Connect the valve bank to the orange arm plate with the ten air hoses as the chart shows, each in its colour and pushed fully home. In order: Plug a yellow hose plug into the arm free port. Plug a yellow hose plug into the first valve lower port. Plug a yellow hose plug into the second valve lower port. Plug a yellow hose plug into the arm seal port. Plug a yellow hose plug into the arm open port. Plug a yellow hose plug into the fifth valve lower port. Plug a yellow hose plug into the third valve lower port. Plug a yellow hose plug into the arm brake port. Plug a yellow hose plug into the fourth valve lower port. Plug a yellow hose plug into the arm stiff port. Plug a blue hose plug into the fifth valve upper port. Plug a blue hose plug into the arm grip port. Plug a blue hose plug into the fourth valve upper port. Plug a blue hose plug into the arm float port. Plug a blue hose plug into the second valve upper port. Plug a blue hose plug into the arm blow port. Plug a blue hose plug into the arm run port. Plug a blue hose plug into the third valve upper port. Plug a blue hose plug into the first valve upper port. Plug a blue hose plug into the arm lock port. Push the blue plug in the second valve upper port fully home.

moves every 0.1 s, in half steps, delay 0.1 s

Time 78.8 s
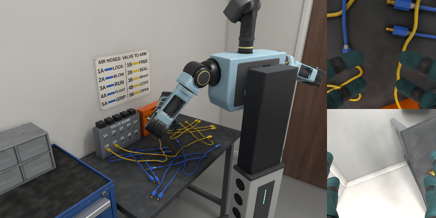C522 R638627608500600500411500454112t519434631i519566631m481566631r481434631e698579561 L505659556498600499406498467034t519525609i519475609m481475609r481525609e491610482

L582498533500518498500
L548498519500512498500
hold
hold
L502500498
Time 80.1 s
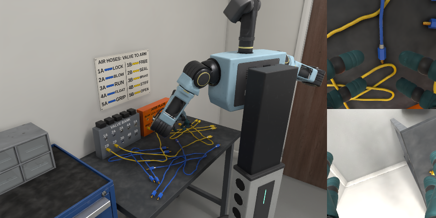C522 R638627608500600499411500454112t519434631i519566631m481566631r481434631e698579561 L516659561499600499403499475034t519525609i519475609m481475609r481525609e495613489

hold
L498524500502498500500t500498499i500502499m500503499r500497499
L498550502502494498500t500494497i500509496m500509496r500491496
L498584502502492498500t500497499i500504499m500504499r500496499
L498604504502492500500t500494497i500510495m500509495r500490495
L498604502t500499500i500502500m500501500r500499500
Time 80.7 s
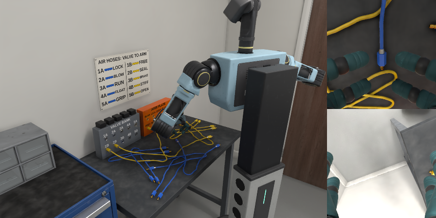C522 R638627608500600500411500454112t519434631i519566631m481566631r481434631e698579561 L515669562500600499404500472023t519520607i519481607m481481607r481519607e497614488

L498590500t500495498i500507497m500507497r500493497
L500566498502498500500t500501502i500496503m500496503r500505503
L500546498t500502502r500505503
L500528498
Lm500497502
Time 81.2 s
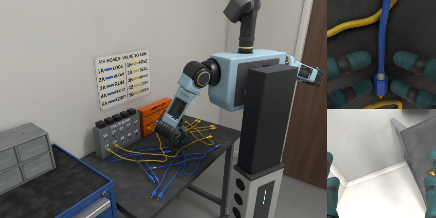C522 R638627608500600500411500454112t519434631i519566631m481566631r481434631e698579561 L515683562500600500405500470024t519520608i519480608m481480608r481520608e499616488

L500504498502500500500r500501501
Li500499501
hold
Li500498501r500501501
Lt500496501i500504501m500504501r500496501
hold
Lt500496500i500505500m500505500r500496500
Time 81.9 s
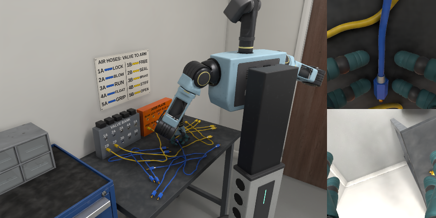C522 R638627608500600499411500454112t519434631i519566631m481566631r481434631e698579561 L515683562500600500405500470021t519519609i519481609m481481609r481519609e499616488

Lt500495500i500505500m500505500r500495500
Lt500495500i500505500m500505500r500495500
Li500504501m500500501r500501501
Lt500496500i500504500
Lt500495500i500505500m500499500
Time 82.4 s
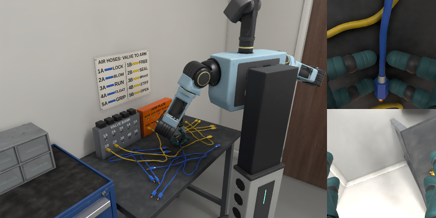C522 R639627608500600499411500454112t519434631i519566631m481566631r481434631e698579561 L515683562500600501405500470007t519512609i519488609m481485609r481515609e499616488

Li500505500
Lt500495500i500505500
Lt500498498i500504497m500504498r500496498
Lt500493495i500511492m500512493r500488493
L500500498t500489491i500517486m500517487r500482487
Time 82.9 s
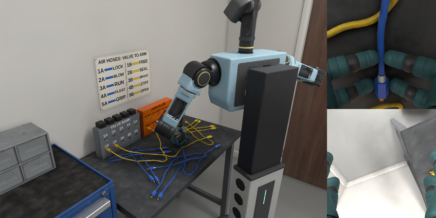C522 R639627608500600499411500454112t519434631i519566631m481566631r481434631e698579561 L515683562500600500405500470003t519509609i519490609m481486609r481515609e499616488

L500492496t500488490i500517485m500517486r500483486
L500478496i500517485e502502494
L500462496m500516487
L500448496
L500438496
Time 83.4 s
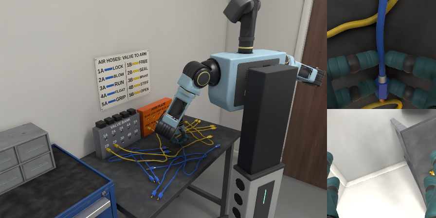C522 R638627608500600499411500454112t519434631i519566631m481566631r481434631e698579561 L515680562500600501405500470002t519509609i519491608m481488607r481514608e499616487

L500440496
L498448498
L498464498
hold
L500490498
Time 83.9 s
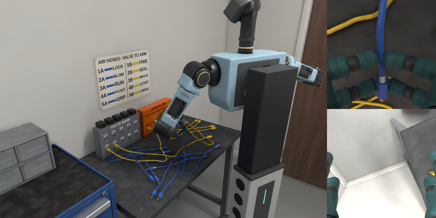C522 R638627608500600499411500454112t519434631i519566631m481566631r481434631e698579561 L515669562500600501405500470002t519509609i519491608m481488607r481514608e497615487

hold
hold
hold
L516502492500512500500
L534504486500526500500
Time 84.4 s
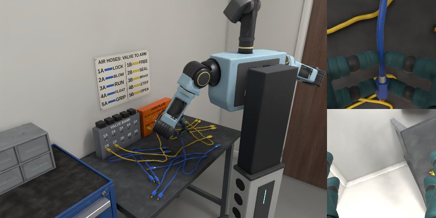C522 R638627608500600499411500454112t519434631i519566631m481566631r481434631e698579561 L516669562500600501404500471002t519509609i519491608m481488607r481514608e497615487

L560510473500546500500
L580512465500562500500
L593516459500574500500
L599520455500578500500
L599524445500580500500
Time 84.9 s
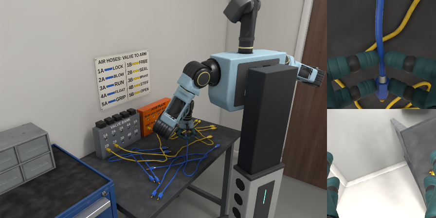C522 R638627608500600499411500454112t519434631i519566631m481566631r481434631e698579561 L531671556499600501401499512002t519509609i519491608m481488607r481514608e498615487

L593530437500580498500
L589532431500578498500
L579534431498574498500
L561534445500558498500
L539536461500540498500
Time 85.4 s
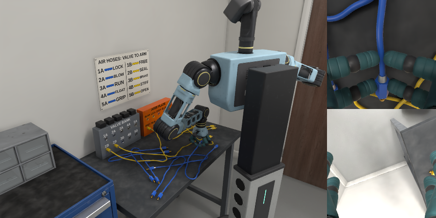C522 R638627608500600499411500454112t519434631i519566631m481566631r481434631e698579561 L548678544500600501420499560002t519509609i519491608m481488607r481514608e499616486

L520532478
L508526490m500515488r500484487
Lt500490493i500514489m500512491r500486490
Lt500492494i500512491m500510493r500489492
L500502498500500500500t500494496i500509494m500507496r500492495
